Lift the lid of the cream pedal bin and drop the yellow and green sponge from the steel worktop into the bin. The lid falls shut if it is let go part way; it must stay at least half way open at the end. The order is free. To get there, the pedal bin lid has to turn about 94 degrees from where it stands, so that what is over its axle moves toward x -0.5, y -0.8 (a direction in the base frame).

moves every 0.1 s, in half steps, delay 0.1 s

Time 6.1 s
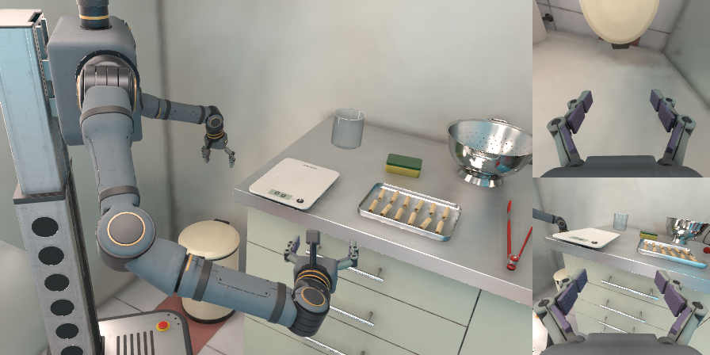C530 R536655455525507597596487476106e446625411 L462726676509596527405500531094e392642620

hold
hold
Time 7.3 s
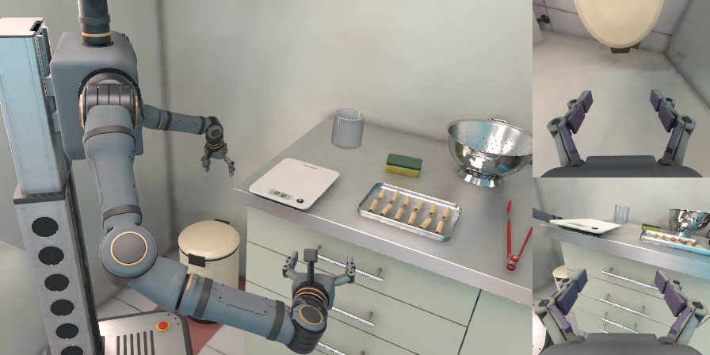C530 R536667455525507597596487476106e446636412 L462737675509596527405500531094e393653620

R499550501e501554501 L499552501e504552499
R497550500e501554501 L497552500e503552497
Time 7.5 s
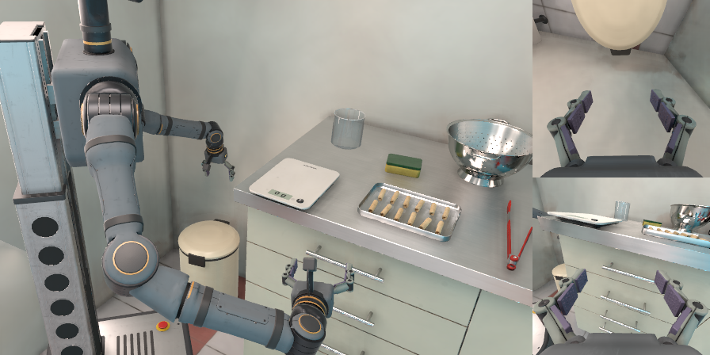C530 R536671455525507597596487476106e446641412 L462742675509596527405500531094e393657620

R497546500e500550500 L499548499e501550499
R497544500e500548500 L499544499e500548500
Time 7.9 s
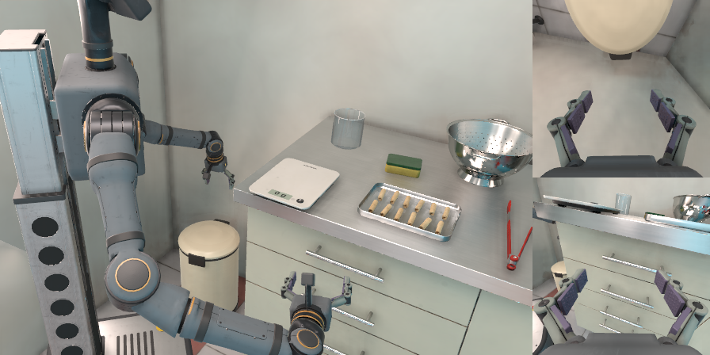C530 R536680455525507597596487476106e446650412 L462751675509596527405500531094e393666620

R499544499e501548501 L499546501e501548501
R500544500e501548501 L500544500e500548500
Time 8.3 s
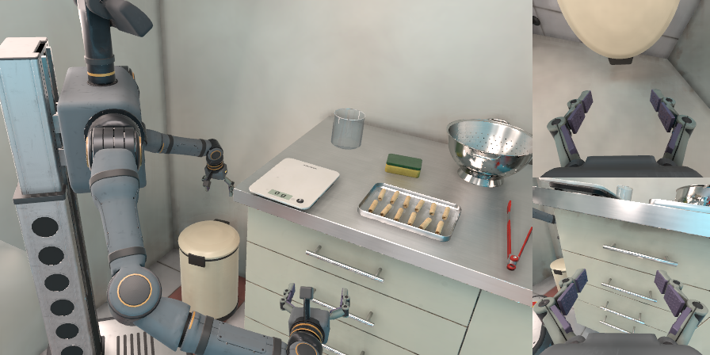C530 R536689455525507597596487476106e446658412 L462760676509596527405500531094e393675620

R497546500e500550500 L497548500e500550500
R500548500e501552501 L499548501e503550500
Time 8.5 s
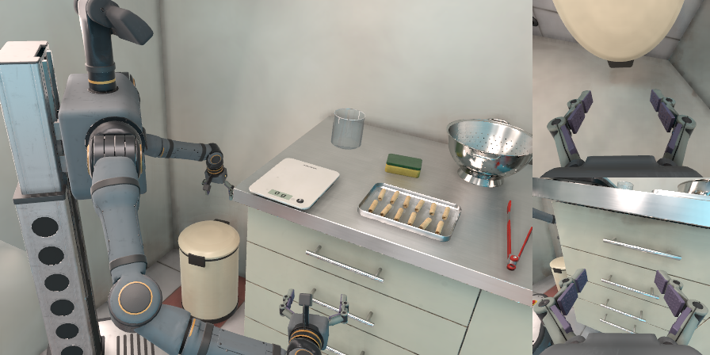C530 R536694455525507597596487476106e446663412 L462764675509596527405500531094e393679620

R499546501e501550501 L499546501e501550501
R497548500e501552501 L500548500e503550500
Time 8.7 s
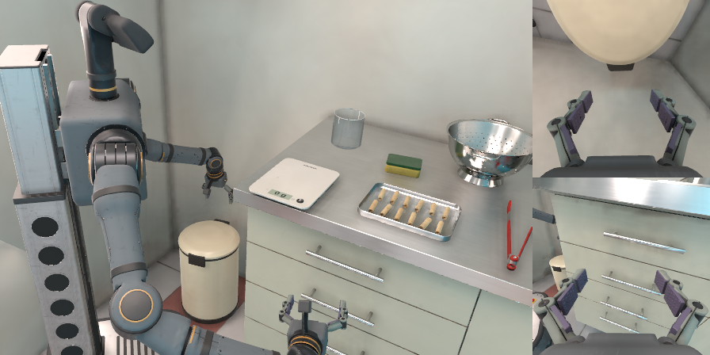C530 R536698455525507597596487476106e446667412 L462769675509596527405500531094e393684620

R497546500e500550500 L499546499e500550500
R499540499e500546497 L499542499e497548503
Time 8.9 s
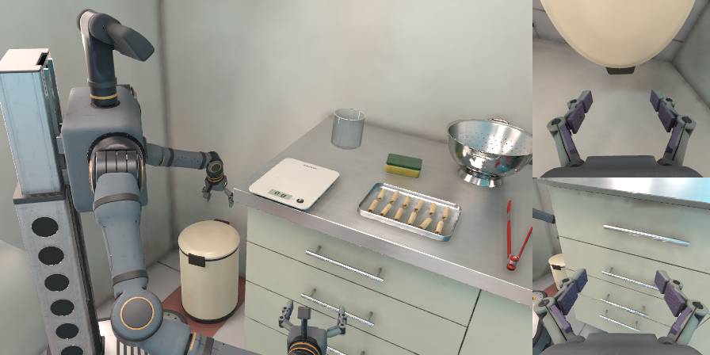C530 R536702455525507597596487476106e446672412 L462773676509596527405500531094e393688620

R500530500e499538493 L499532499e494542505
R497518500 L499518501e497528503
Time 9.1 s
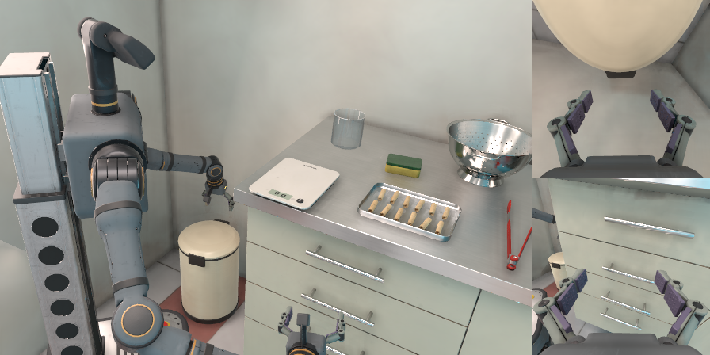C530 R536707455525507597596487476106e446676412 L462777675509596527405500531094e393693620

R497508500
R497500500
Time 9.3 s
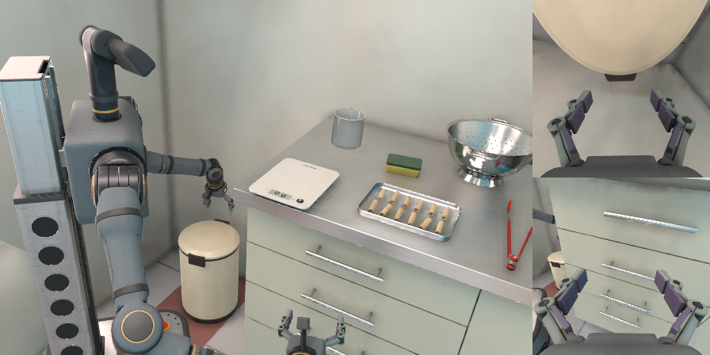C530 R536709455525507596596487476106e446678411 L462780675509596527405500531094e392696620

hold
hold
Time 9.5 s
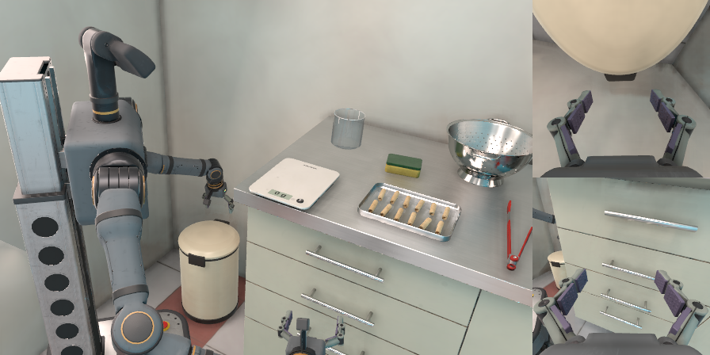C530 R536709455525507597596487476106e446679411 L462779676509596527405500531094e392696620

hold
L503522506
L505544512500498500500
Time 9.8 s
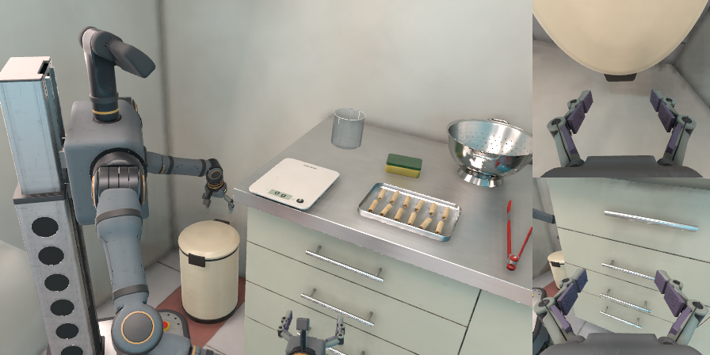C530 R536709455525507597596487476106e446679411 L462780676509596527405500531094e392696620

L508562517
L509566519
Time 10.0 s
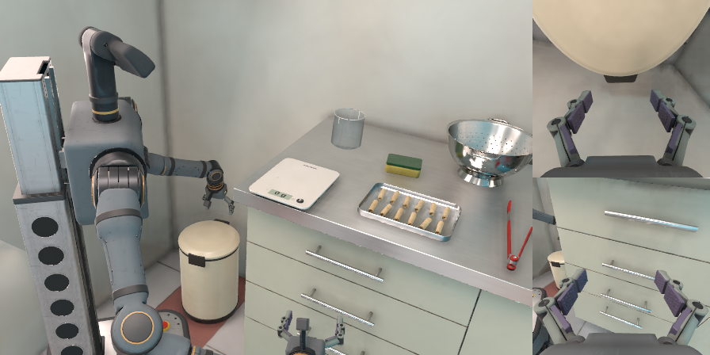C530 R536709455525507596596487476106e446679411 L462783676509596527405500531094e396697619

L506560519
L505554514
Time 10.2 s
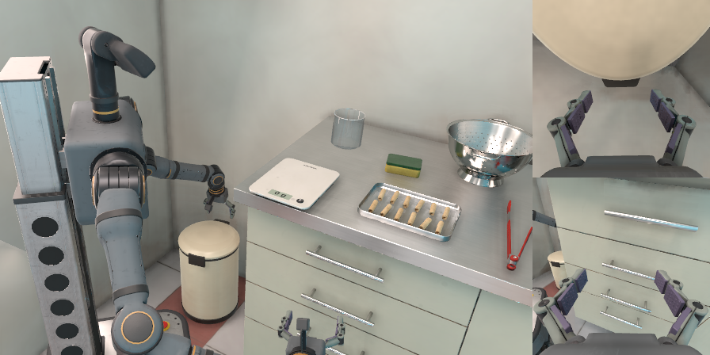C530 R536709455525507596596487476106e446679411 L463789678508596527405500530094e402698618

L502546511
L503538509
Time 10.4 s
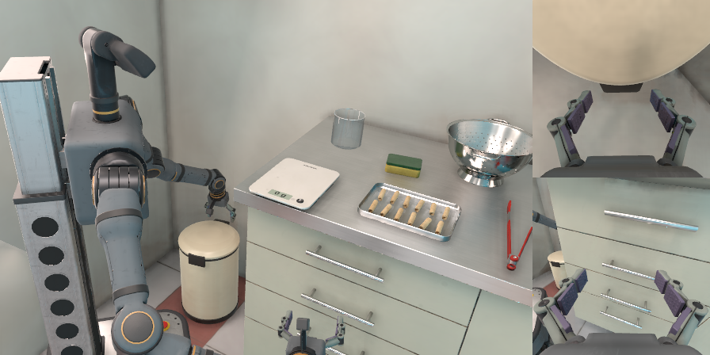C530 R536709455525507596596487476106e446679411 L464794680508596527405500530094e408698617

L500524506500500500500
L500510503
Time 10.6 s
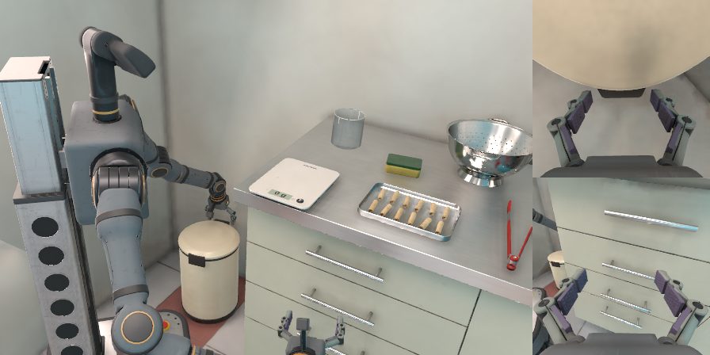C530 R536709455525507596596487476106e446678411 L464799681508596527405500530094e417695617

hold
L500498500500500500474
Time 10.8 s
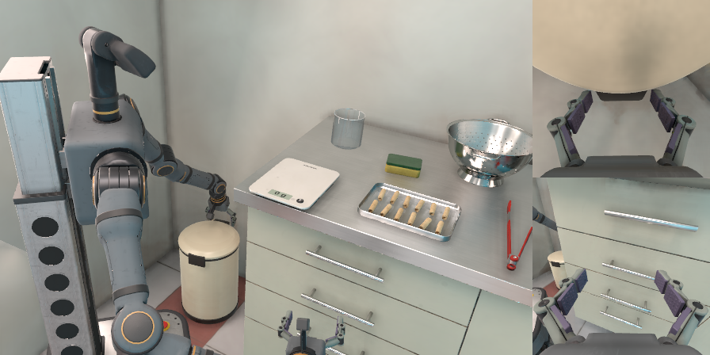C530 R536709455525507596596487476106e446678411 L464800681508596527405500530094e418695617

hold
hold
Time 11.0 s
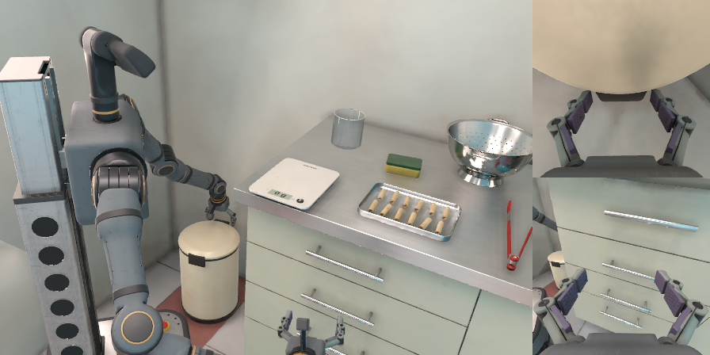C530 R536709455525507597596487476106e446679411 L464800681508596527405500530094e418695617

hold
hold
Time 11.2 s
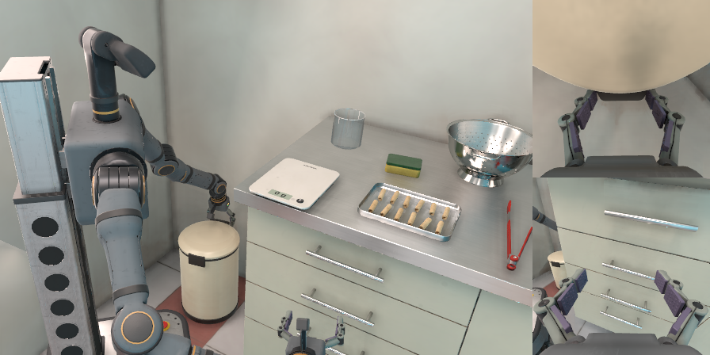C530 R536709455525507597596487476106e446679411 L464800681508596527405500530075e418695617

hold
L500500497501500499493
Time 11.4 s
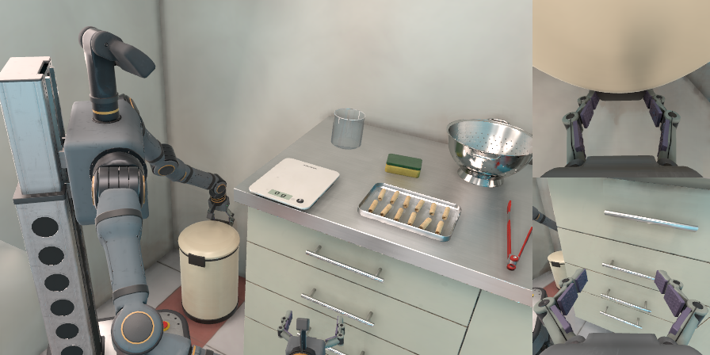C530 R536709455525507597596487476106e446679411 L464800681508596527405500530075e418695617

hold
hold
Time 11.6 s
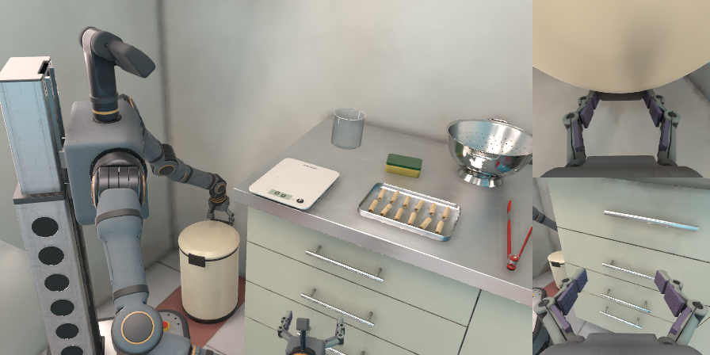C530 R536709455525507597596487476106e446679411 L464800681508596527405500530074e418695617

L499500499499500499504
hold
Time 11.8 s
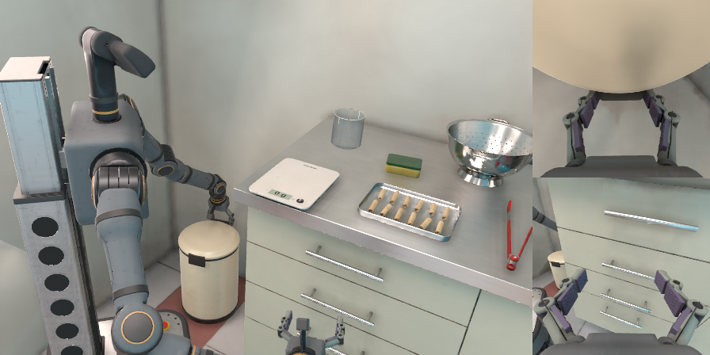C530 R536709455525507597596487476106e446679411 L464800681508596527405500530074e418695617

hold
hold
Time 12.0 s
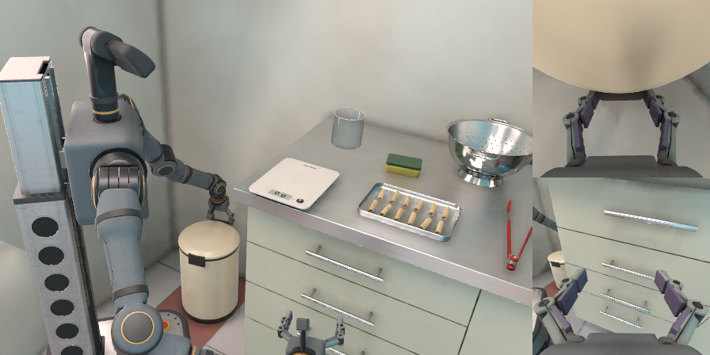C530 R536709455525507597596487476106e446679411 L464800681508596527405500530074e418695617

hold
L500472497500500500500
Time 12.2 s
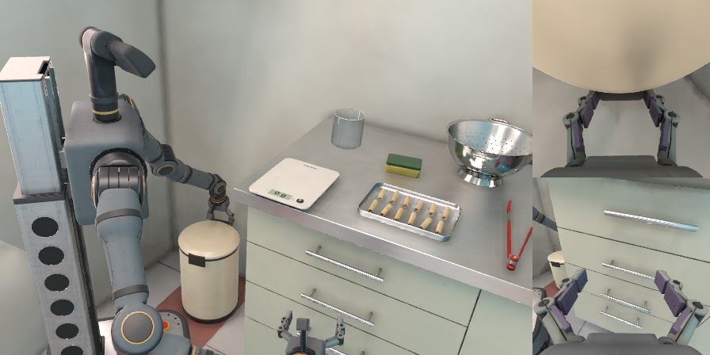C530 R536709455525507597596487476106e446679411 L464800681508596527405500530074e418695617

L497442494503498500500
L496406487506498503500
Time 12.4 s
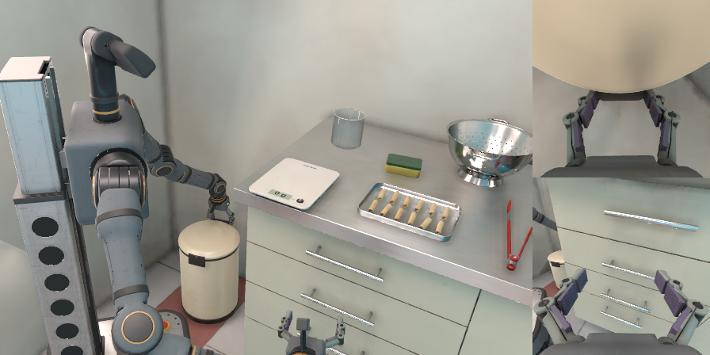C530 R536709455525507597596487476106e446679411 L464798681508596527405500530074e416696617

L492390480508498503500
L490382468507498505500
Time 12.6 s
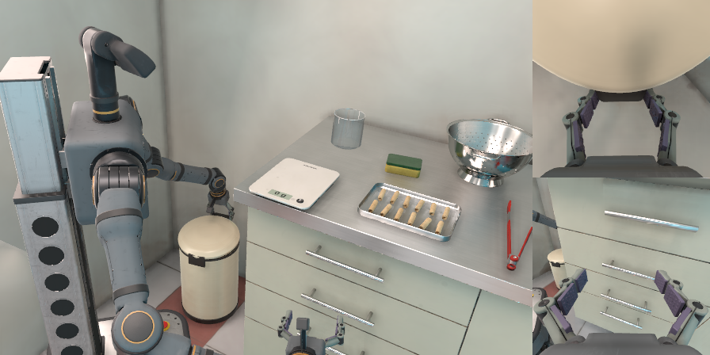C530 R536709455525507597596487476106e446679411 L464789680508595529405499530075e406698618

L486384458505498506500
L482388448504498507500
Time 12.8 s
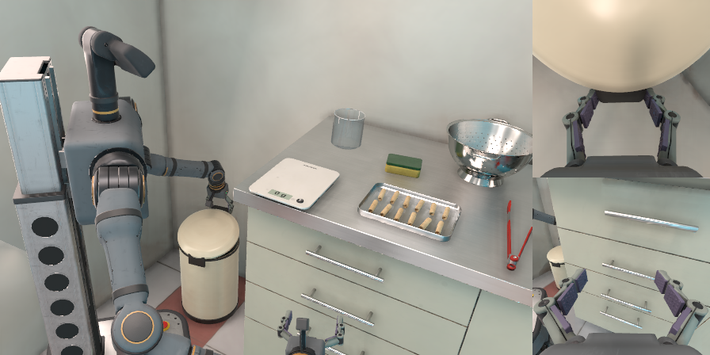C530 R536709455525507597596487476106e446679411 L463779677508595531404498529075e396697619

L480392440504498507500
L476400430503498509500
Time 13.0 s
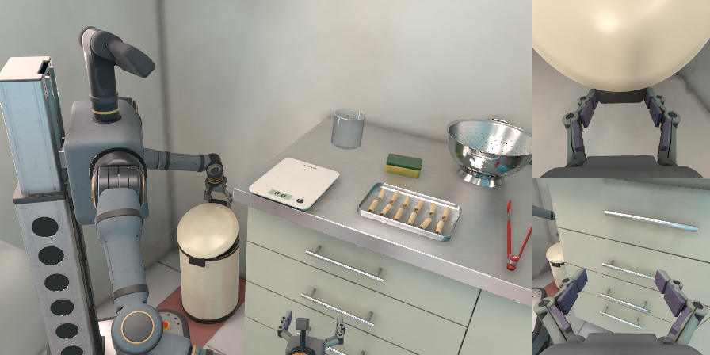C530 R536709455525507597596487476106e446679411 L462769673507594533404497529075e388694622

L473406421501498510500
L471414413501498510500
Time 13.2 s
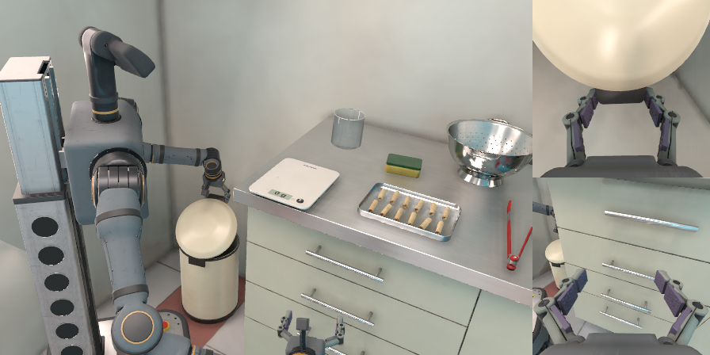C530 R536709455525507597596487476106e446679411 L460760667506594534404496528075e381689625

L468422407501498510500
L465432401498498510500
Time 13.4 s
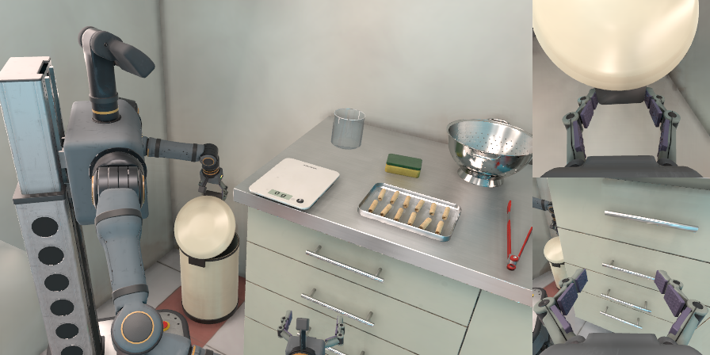C530 R536709455525507597596487476106e446679411 L457752659504594535404494528074e377684629

L463440395497498511500
L462452391
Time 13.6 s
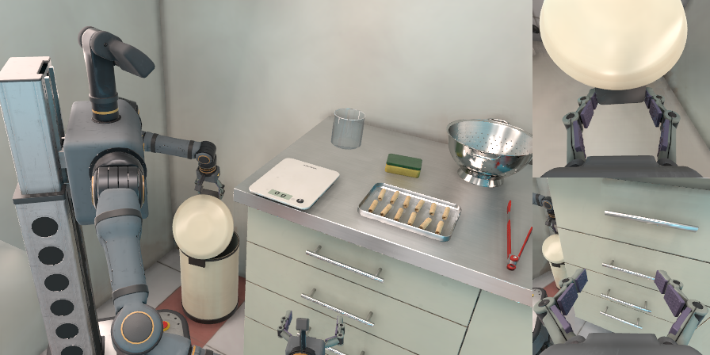C530 R536709455525507597596487476106e446679411 L455746650502594535404492527074e374679632

L462460388495498510490
L462470385495500510500
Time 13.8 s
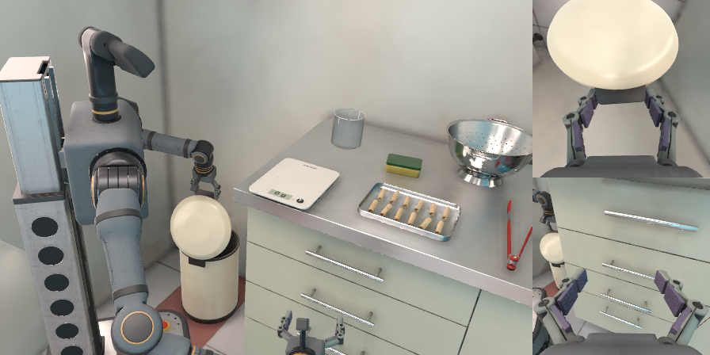C530 R536709455525507597596487476106e446679411 L451741641500594535404490526074e373676633

L465478388495500510500
L468486404495500507500
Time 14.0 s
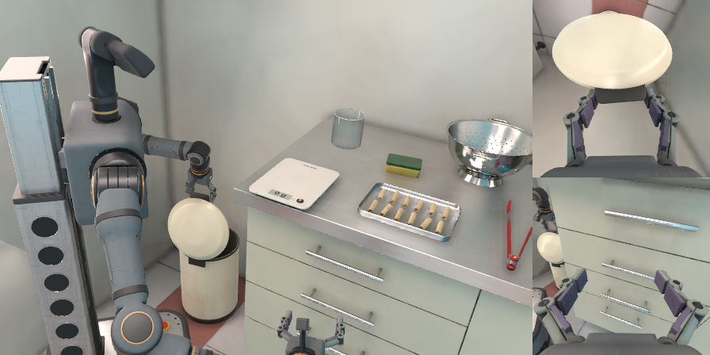C530 R536709455525507597596487476106e446679411 L448738631497594534404488526073e371680629

L476492424497500506500
L486496456497502503490
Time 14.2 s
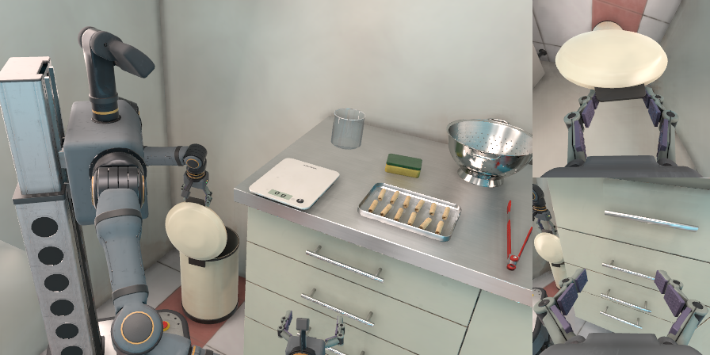C530 R536709455525507597596487476106e446679411 L445737622495594533404486525072e369690619

hold
L502498496500504500500
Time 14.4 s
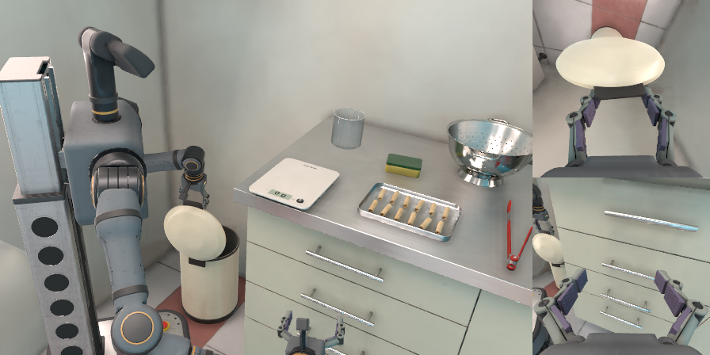C530 R536709455525507597596487476106e446679411 L444737618494595532404485524065e368696609

hold
hold
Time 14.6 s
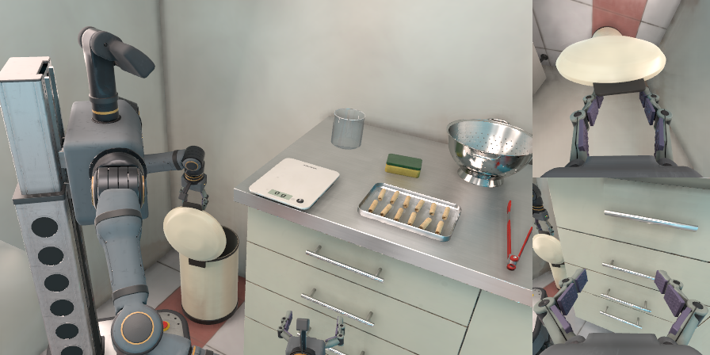C530 R536709455525507596596487476106e446679411 L445737618494595532404485525062e368697608

hold
L505476517
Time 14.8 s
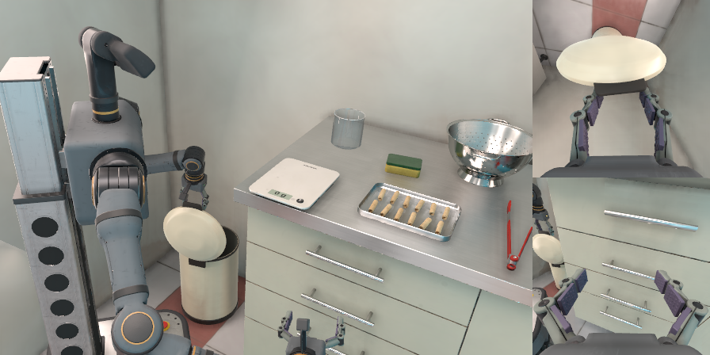C530 R536709455525507596596487476106e446679411 L445737618494594532404485525062e368697607

L516450529497500497500
L540422526493496490504
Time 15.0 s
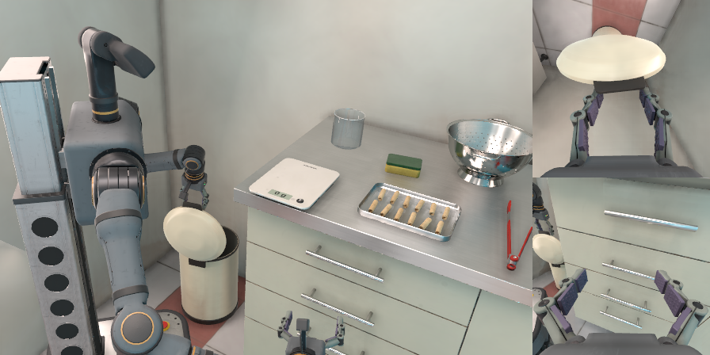C530 R536709454525507597596487476106e446679411 L445735619494594532404486526062e368696609

L562412508488490481500
L580406489481484474500
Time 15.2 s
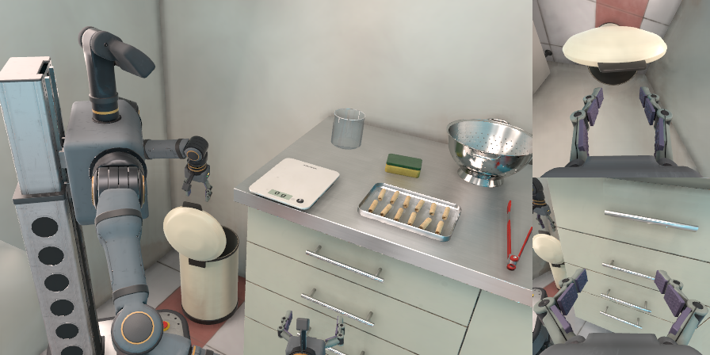C530 R536709455525507597596487476106e446679411 L449728622497595530404489525064e372687623

L586402478477484469497
L584400473476482468500
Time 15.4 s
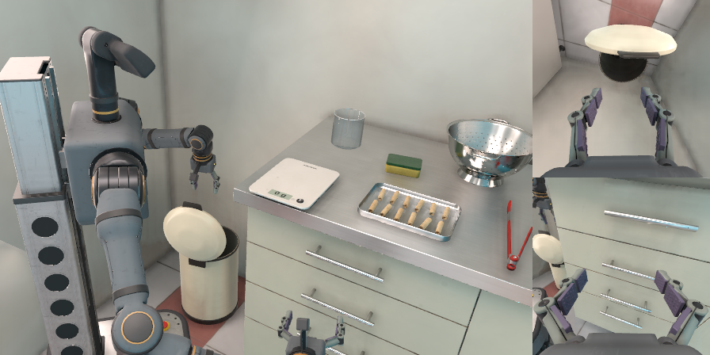C530 R536709455525507597596487476106e446679411 L456720620504597525402498520066e377682631

L582398470476482468500
L580396469473482468500
